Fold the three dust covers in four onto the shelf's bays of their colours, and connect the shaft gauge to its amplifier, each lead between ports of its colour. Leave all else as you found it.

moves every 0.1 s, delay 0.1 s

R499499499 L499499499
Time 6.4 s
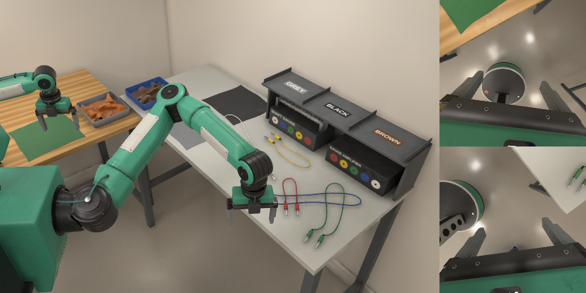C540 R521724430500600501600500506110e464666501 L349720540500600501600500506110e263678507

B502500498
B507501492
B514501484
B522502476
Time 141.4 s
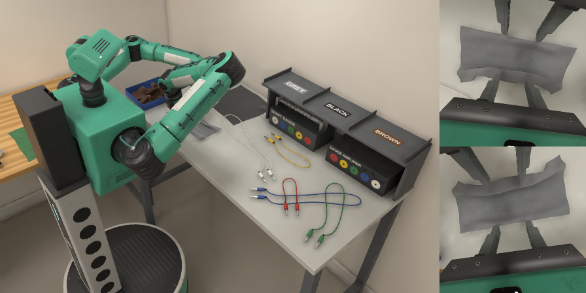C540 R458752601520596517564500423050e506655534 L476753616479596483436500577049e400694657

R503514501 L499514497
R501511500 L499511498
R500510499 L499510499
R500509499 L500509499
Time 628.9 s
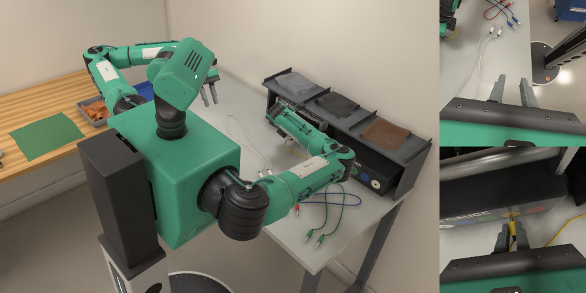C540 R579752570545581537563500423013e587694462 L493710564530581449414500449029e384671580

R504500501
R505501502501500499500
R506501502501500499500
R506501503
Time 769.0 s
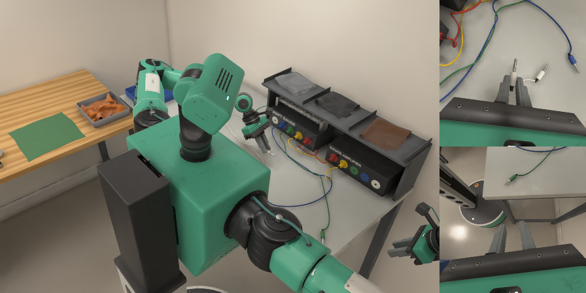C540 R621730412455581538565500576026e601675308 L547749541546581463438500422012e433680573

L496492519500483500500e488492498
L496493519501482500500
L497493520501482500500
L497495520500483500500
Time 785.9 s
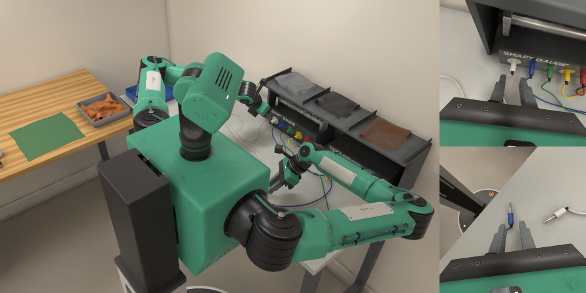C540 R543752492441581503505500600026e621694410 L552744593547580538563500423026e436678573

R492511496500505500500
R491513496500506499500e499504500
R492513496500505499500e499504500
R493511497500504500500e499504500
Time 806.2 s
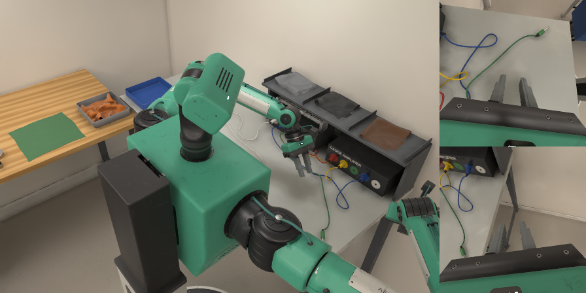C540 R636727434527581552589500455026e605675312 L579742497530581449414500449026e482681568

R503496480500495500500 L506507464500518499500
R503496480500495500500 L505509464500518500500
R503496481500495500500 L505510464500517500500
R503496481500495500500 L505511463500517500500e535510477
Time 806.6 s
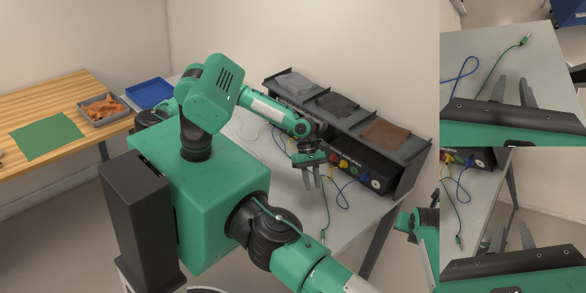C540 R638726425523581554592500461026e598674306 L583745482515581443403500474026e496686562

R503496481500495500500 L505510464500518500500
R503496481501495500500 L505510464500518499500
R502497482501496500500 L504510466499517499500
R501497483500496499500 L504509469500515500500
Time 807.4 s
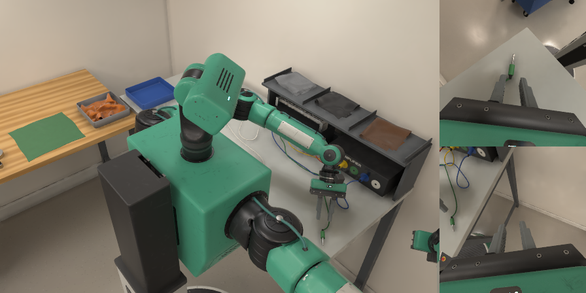C540 R641724411516581557596500473026e588673297 L587754456489581442402500518026e520694542

L498499500500500500500
L498499500
R499499500 L499499500
hold
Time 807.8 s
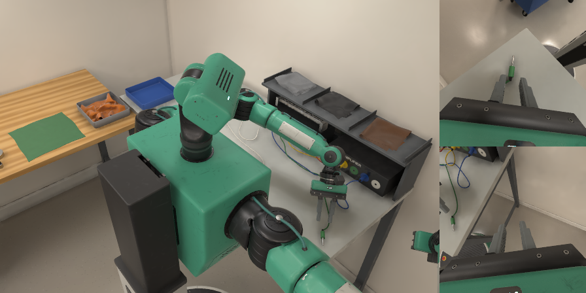C540 R641724411516581557596500473026e588673297 L587754455489581442402500519026e520694542

R498498501 L499499501
R498498502 L499499501
hold
hold
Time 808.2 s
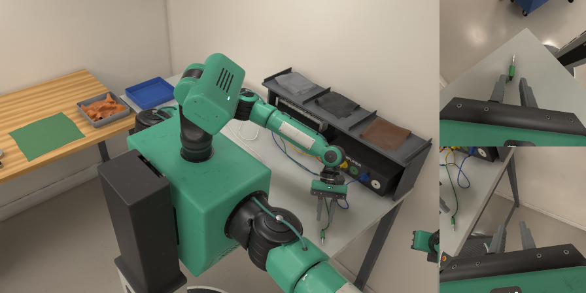C540 R641724411516581557596500473026e588673297 L588754455489581442402500519026e520694542

hold
L498502498
L498506496
L497511492500499500500
L496513490
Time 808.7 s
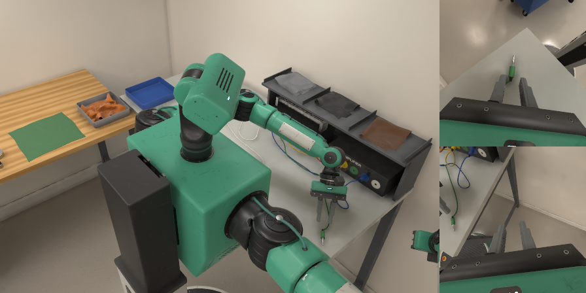C540 R641724411516581557596500473026e588673297 L588755454489581442402500519026e520695541

L496513491
L497511493
L498509495500499500500
L498507496
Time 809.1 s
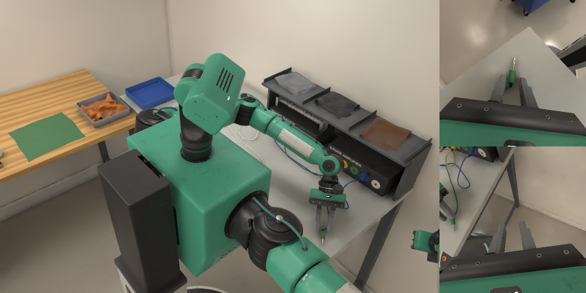C540 R641724411516581557596500473026e588673297 L587760451489581442402500518026e521698539

L498505497
L498503497
hold
hold
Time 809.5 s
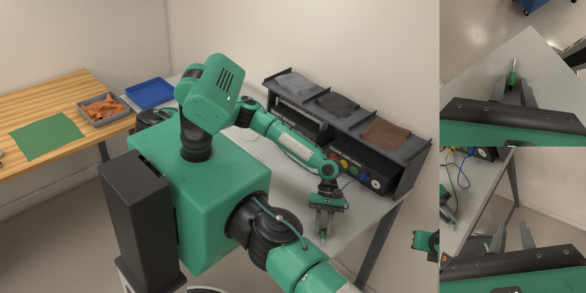C540 R641724411516581557596500473026e588673297 L586763449489581442402500517026e521700539

L499499500500500500489
hold
hold
hold
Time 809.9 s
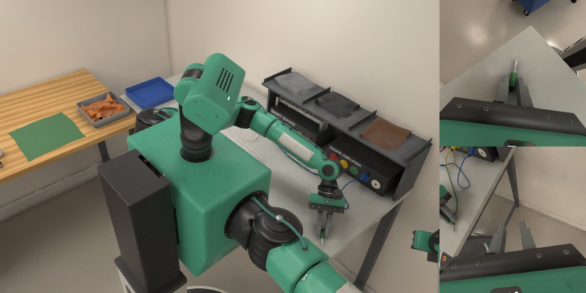C540 R641724411516581557596500473026e588673297 L586763449489581442402499517015e521700538

L499499500500500499485
hold
hold
hold
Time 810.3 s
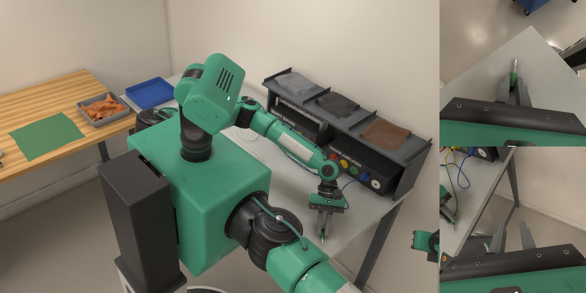C540 R641724411516581557596500473026e588673297 L586763449490581442402500517013e521700538

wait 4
L498495502500499500500e501495501
L499491504500497500500
L500486507500495500500
L500482508500493500500
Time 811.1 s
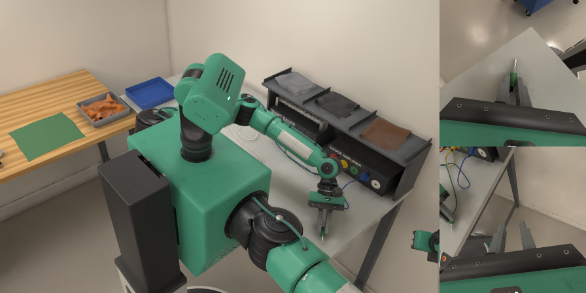C540 R641724411516581557596500473026e588673297 L587761450491581442401500515012e521698540

L500480510500491500500
L501481512500489500500
L501485514500487500500e489488514
L502487515500485500500e488488514
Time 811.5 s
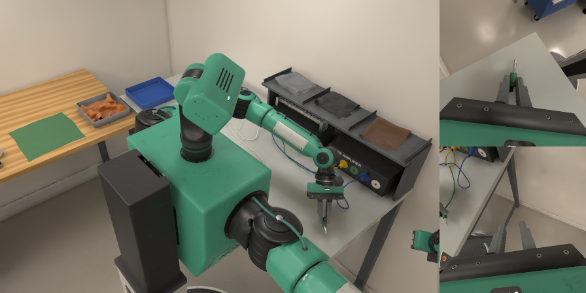C540 R641724411516581557596500473026e588673297 L587753455500581441400500500012e517694545

L503490516500484500500e487489514
L503490516500483500500e488487513
L502490516500482500500e487487513
L502490516500482500500e487488512
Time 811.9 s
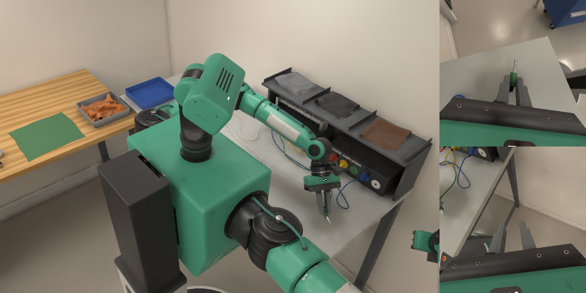C540 R641724412516581557596500473026e588674297 L589749461514581443403500476012e512688551

L502491517500483500500e488486511
L503491517500483500500e489484510
L503490517500482500500
L502491517500483500500
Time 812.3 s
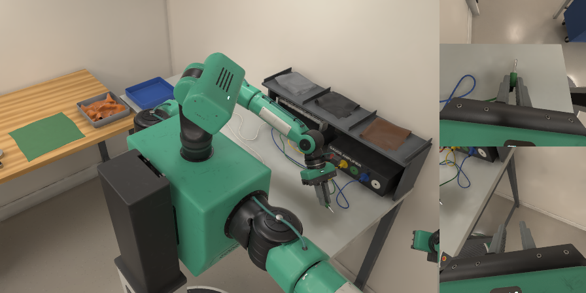C540 R641724411516581557596500473026e588673297 L591745468528581448412500452012e507682556

L502491518500483500500
L502492517500483500500
L503493516501482500500
L504495515501482500500e498488502
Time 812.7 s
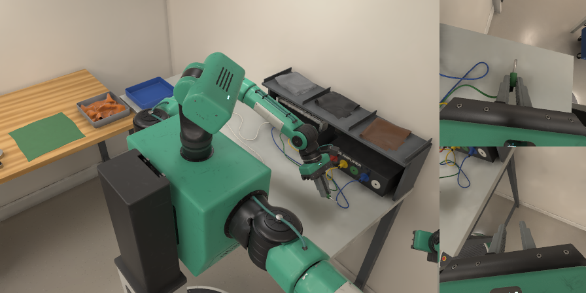C540 R641724412516581557596500473026e588673297 L592742476540581457427500432012e502676559

Re502503502 L507498514500482500500e501491500
L508501512500483500500
L508502511500483500500
L508501511500482500500
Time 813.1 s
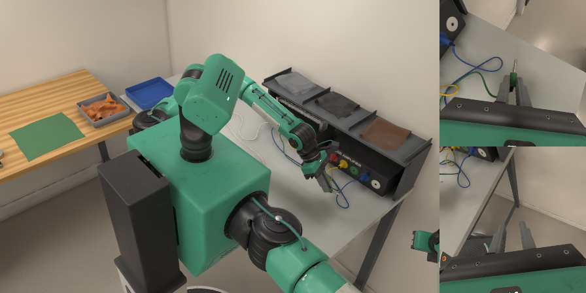C540 R641724411516581557596500473026e588674297 L595742481550581469447500415012e502672559

L508503511500482500500
L508502511501482500500
L508502512501483500500
L507502512500483499500
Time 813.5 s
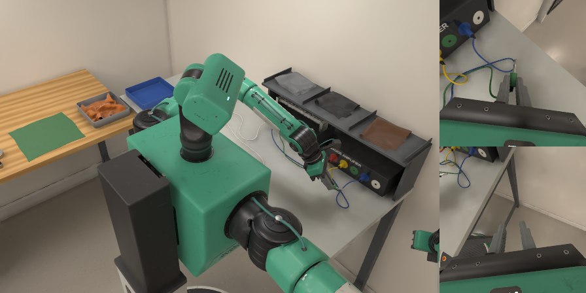C540 R641724412516581557596500473026e588674297 L599743486556581483471500404012e503675558

L507502512500482499500
L507502512500482500500e508507494
Re502500502 L507502511500483500500e509504493
L507502511500483500500e510503493
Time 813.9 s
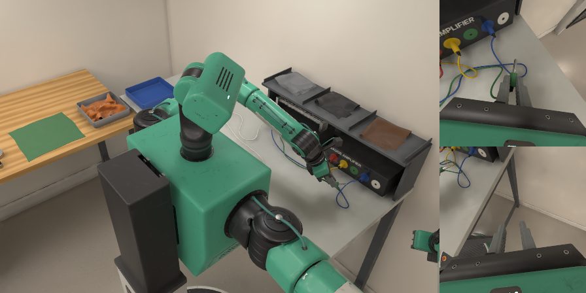C540 R641723412516581557596500473026e588673297 L603744491558581497496500400012e506678556

L506503512501482500500
L507501512501482500500
L506503511500483500500
L506503512500483500500
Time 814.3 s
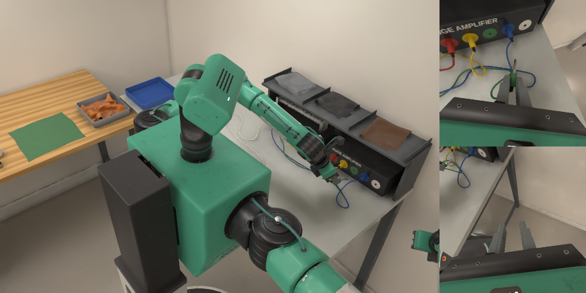C540 R641724411516581557596500473026e588674297 L606746496557581513522500402013e510680553

L508505513500482499500
L510507513501482499500
L513511514501483499500e516507485
L514513514501483499500e516508484
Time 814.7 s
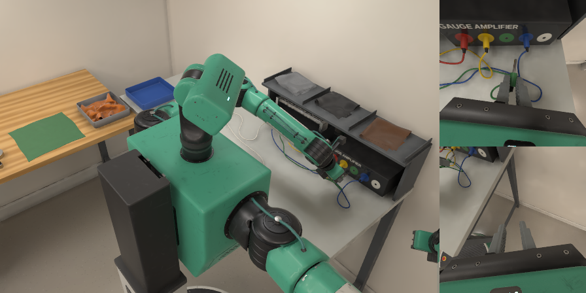C540 R641724411516581557596500473026e588674297 L610749501553581527546500411013e514684549

L514511514501486499500
L513509513500489499500
L511505511500493499500
L509502509
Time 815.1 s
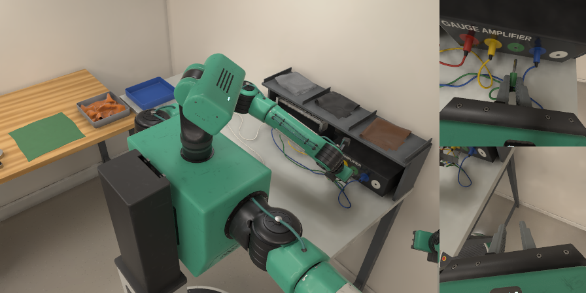C540 R641724411516581557596500473026e588674297 L617754507547580537562500422013e520687544

L506499506500499500500
L503499504
L501499502
hold
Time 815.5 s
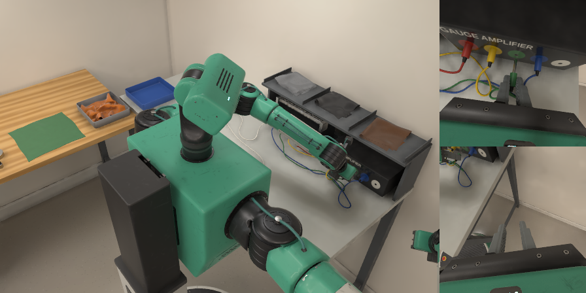C540 R641724411516581557596500473026e588674297 L619754510546580538563500423013e521688542

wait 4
L498499500
hold
hold
hold
L499498501
L500498502
L501498503
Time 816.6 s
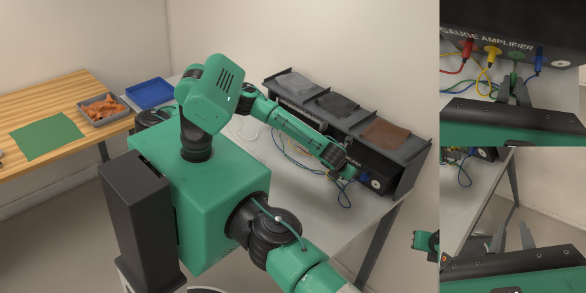C540 R641724411516581557596500473026e588674297 L620754510546580538563500423012e521688542

L502499503
L502499502
L502499502
L501499503
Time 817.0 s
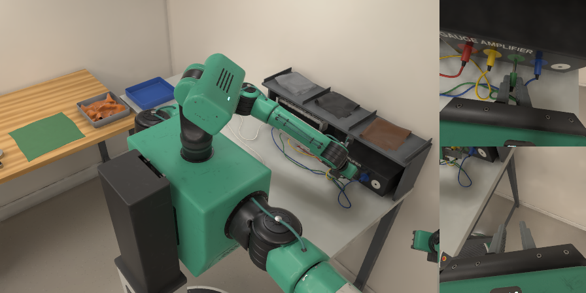C540 R641724411516581557596500473026e588674297 L621754511546580538563500423012e521688542

L501499503
L501499503
L502499502
L502499502
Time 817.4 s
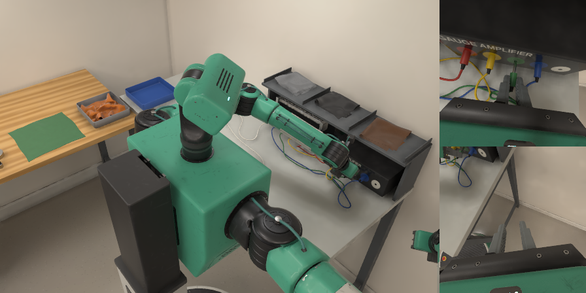C540 R641724411516581557596500473026e588674297 L622754512546580538563500422013e521688542

L501499502
hold
L499499501500500499500
hold
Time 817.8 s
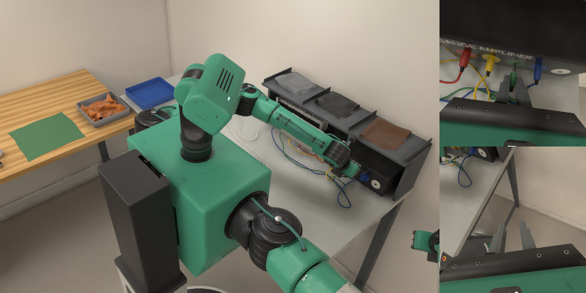C540 R641724411516581557596500473026e588674297 L623754513546580538563500423012e522689542

hold
hold
L500498502
L502498503
L503498504
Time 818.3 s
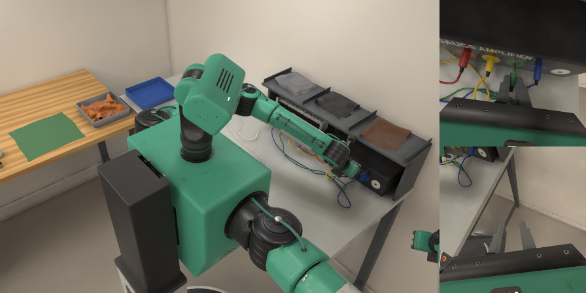C540 R641724411516581557596500473026e588674297 L623754513547580538563500422012e521689542

L503499504
L504499505501500499500e503498497
L503500504e503498497
L503500504500500500500
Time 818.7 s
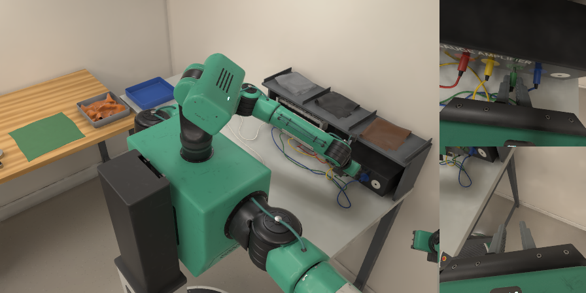C540 R641724411516581557596500473026e588674297 L624754514547580538563500423012e522688541

L503500504499499501500
L503499504500498500500
L503500503501497498500
L503500504502498497500
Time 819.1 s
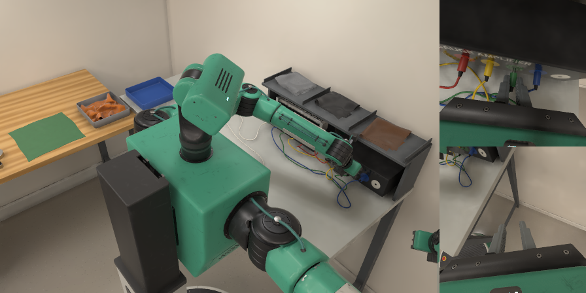C540 R641723411516581557596500473026e588674297 L625754514545581538564500423013e523688541

L503501504503499496500
L503501504504500496500
L503501505503502496500
L503501505501503498500
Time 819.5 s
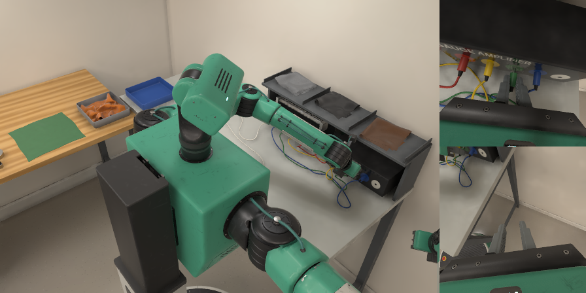C540 R640723411516581557596500473026e589674297 L625754514548578541564501424013e523689540

L503500505500503500500
L503500505499502502500
L504500505498501502500
L504500504499499500500
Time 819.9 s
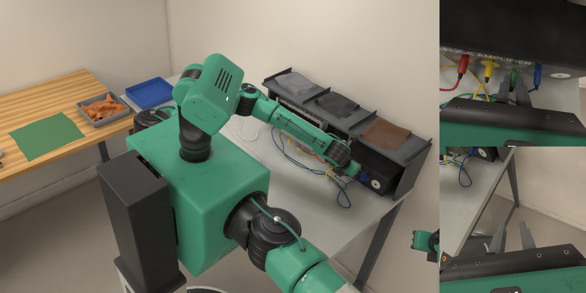C540 R641724411516581557596500473026e589674297 L625754514548579538562501421013e522688541

L504500504501498498500
hold
hold
L503500504
L504500505
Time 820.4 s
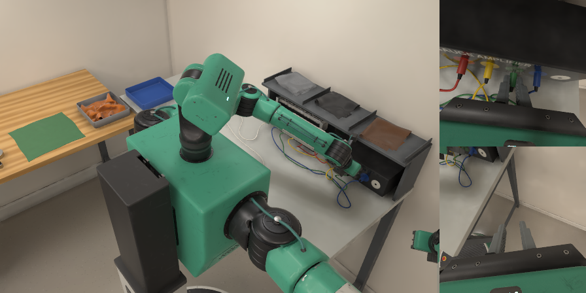C540 R641724411516581557596500473026e589674297 L625754515547579539563500422012e522689541

L505500506501499499500
L506500506
L505500506
L505500506
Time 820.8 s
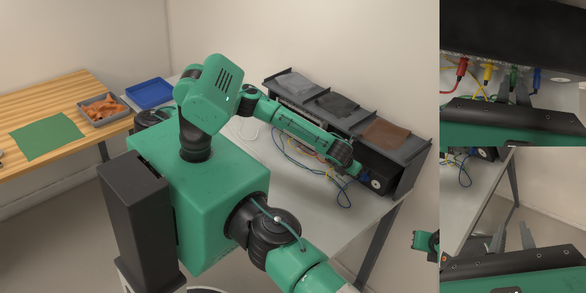C540 R641723411516581557596500473026e589674297 L626754515547579539563501423012e523689540

L504500505500500499500
L503500504499500500500
L503500504500499500500
L503500504501498499500
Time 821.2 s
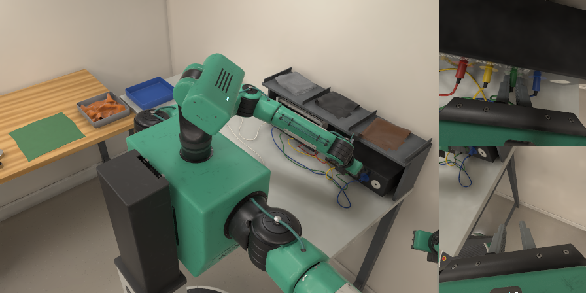C540 R641723411516581557596500473026e589674297 L627754516546580538563500423012e523689540

L503500504502498498500
L503500504502499497500e502498498
L503500504502500497500
L503500505502501497500
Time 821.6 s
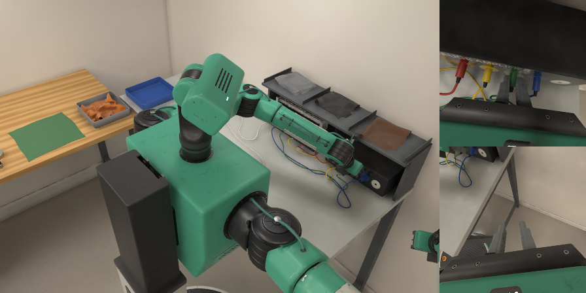C540 R641723411516581557596500473026e589674297 L627754516547579540564501423012e523688540

L503500505501502498500
hold
L504500505500501500500
hold
